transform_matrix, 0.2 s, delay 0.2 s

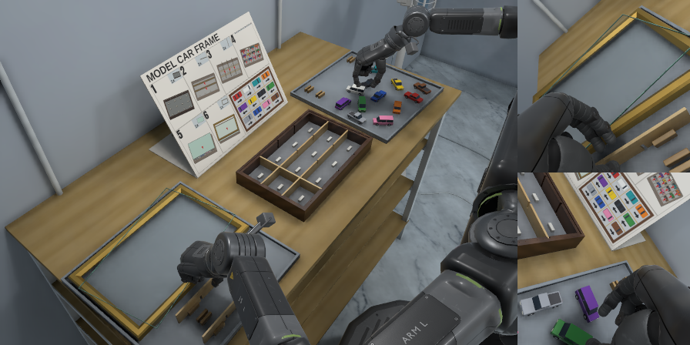R 460 -435 94, 0 0 -100, 90 43 0, 15, tips 15 25 124, 16 68 125, 6 44 74, -10 40 66, -22 39 59. L 491 329 52, 0 -1 -100, -99 10 0, 16, tips 15 -31 125, 24 -62 125, 6 -63 126, -10 -40 66, -21 -39 59. Base. Camera 129 701 868, 38 -60 -71, -85 -52 -1
right matrix: -0.430 0.903 0.002 0.460 0.903 0.430 0.000 -0.435 -0.001 0.002 -1.000 0.094; gripper: 0.015; thumb: 0.015 0.025 0.124; index: 0.016 0.068 0.125; middle: 0.006 0.044 0.074; ring: -0.010 0.040 0.066; little: -0.022 0.039 0.059
left matrix: -0.105 -0.994 -0.001 0.491 -0.994 0.105 -0.007 0.329 0.007 0.000 -1.000 0.052; gripper: 0.016; thumb: 0.015 -0.031 0.125; index: 0.024 -0.062 0.125; middle: 0.006 -0.063 0.126; ring: -0.010 -0.040 0.066; little: -0.021 -0.039 0.059
base: 0.000 0.000 0.000

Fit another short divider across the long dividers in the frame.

right matrix: -0.429 0.903 0.003 0.460 0.903 0.429 0.000 -0.434 -0.001 0.003 -1.000 0.095; index: 0.015 0.068 0.125; ring: -0.010 0.040 0.065; little: -0.021 0.039 0.059
left matrix: -0.107 -0.994 -0.002 0.492 -0.994 0.107 -0.005 0.328 0.005 0.001 -1.000 0.051
